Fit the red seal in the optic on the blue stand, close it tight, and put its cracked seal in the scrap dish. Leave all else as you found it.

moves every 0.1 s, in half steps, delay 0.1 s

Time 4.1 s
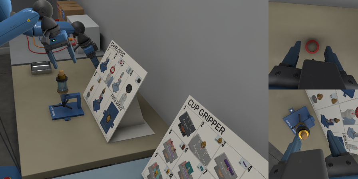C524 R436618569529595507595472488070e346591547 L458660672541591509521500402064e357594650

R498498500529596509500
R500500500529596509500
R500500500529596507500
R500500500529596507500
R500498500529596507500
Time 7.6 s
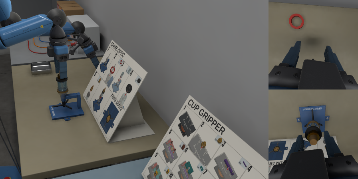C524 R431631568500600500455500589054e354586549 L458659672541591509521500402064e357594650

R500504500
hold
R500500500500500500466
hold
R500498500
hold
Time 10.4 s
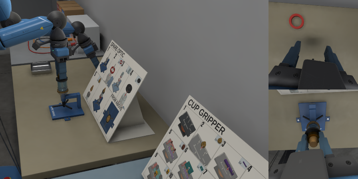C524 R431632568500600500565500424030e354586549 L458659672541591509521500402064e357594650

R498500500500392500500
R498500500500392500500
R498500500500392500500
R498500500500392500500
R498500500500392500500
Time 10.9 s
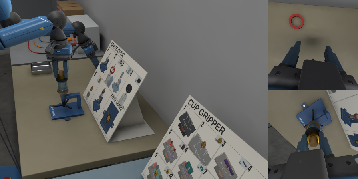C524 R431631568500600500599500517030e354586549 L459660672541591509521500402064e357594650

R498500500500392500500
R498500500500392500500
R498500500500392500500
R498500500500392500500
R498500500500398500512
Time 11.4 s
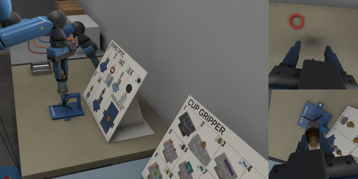C524 R431631568500600500535500594030e354586549 L459660672541591509521500402064e357594650

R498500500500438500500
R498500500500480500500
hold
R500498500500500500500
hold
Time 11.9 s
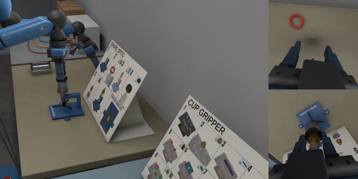C524 R430632568500600500497500600042e354586549 L458659672541591509521500402064e357594650

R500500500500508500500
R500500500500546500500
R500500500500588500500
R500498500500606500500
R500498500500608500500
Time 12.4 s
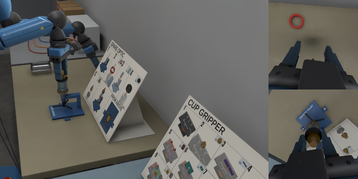C524 R431632568500600500542500591042e354586549 L458659672541591509521500402064e357594650

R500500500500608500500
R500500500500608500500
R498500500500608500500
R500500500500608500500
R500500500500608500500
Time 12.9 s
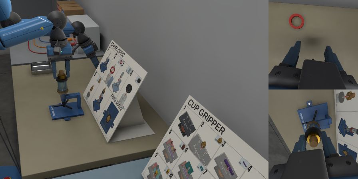C524 R431632568500600500600500510042e354587549 L458659672541591509521500402064e357594650

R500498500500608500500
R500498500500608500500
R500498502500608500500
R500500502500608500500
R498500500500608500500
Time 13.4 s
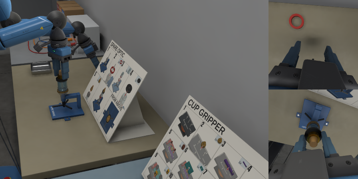C524 R431631568500600500559500419042e354587549 L458659672541591509521500402064e357594650

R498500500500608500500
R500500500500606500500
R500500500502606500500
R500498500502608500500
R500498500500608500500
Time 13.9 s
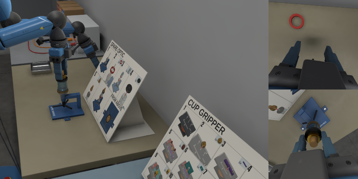C524 R431632568500600500460500408042e354587549 L458659672541591509521500402064e357594650

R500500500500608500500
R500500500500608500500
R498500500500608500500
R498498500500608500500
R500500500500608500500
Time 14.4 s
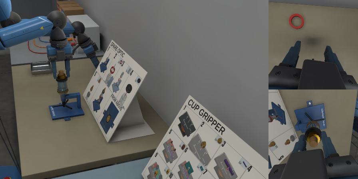C524 R431631568500600500401500488042e354587549 L458659672541591509521500402064e357594650

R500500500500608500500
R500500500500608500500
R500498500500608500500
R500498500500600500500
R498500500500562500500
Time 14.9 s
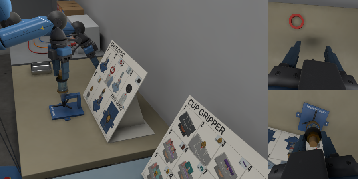C524 R431631568500600500439500579042e354586549 L458659672541591509521500402064e357594650

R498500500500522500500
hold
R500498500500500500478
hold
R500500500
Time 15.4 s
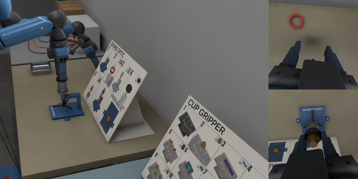C524 R431631568500600500455500589042e354586549 L458659672541591509521500402064e357594650

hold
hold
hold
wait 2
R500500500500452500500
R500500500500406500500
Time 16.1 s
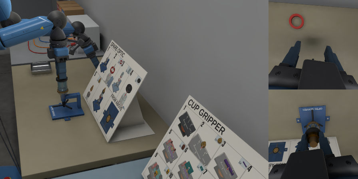C524 R431631568500600500442500582030e354586549 L458659672541591509521500402064e357594650

R500500500500394500500
R500500500500392500500
R500500500500392500500
R500500502500392500500
R500500502500392500500
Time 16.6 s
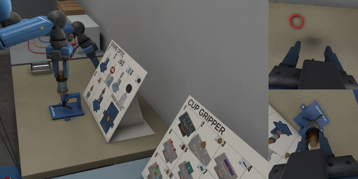C524 R431631568500600500400500492030e354586549 L458659672541591509521500402064e357594650

R500500502500392500500
R498500501500392500500
R498500501500392500500
R498500501500392500500
R498500501502392500500
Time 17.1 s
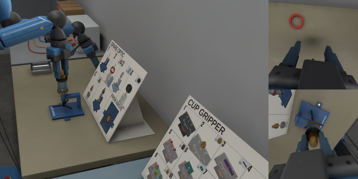C524 R431631568501600500457500410030e354587549 L459660672541591509521500402064e357594650

R498500500502392500500
R498500500500392500500
R500500500500392500500
R500500500500392500500
R500500500500392500500
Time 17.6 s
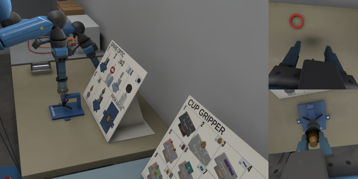C524 R431631568500600500556500417030e354586549 L458659672541591509521500402064e357594650

R498500500500392500500
R498500500500392500500
R498500500500392500500
R498500500500392500500
R498500500500392500500
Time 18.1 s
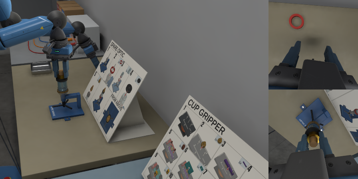C524 R431631568500600500600500506030e354586549 L458660672541591509521500402064e357594650

R498500500500392500500
R498500500500392500500
R498500500500390500500
R498500500500392500500
R498500500500392500500
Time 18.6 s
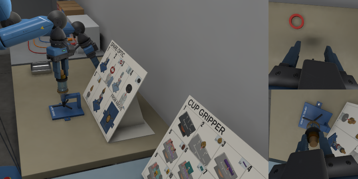C524 R431631568500600500544500590030e354586549 L459660672541591509521500402064e357594650

R498500500500400500512
R498500500500438500500
R498500500500478500500
hold
R500498500500508500500
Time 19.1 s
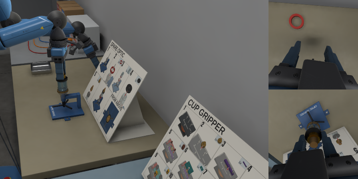C524 R430631568500600500497500600042e354586549 L458659672541591509521500402064e357594650

R502498500500548500500
R502500500500588500500
R500500500500604500500
R498500500500608500500
R498498500500608500500
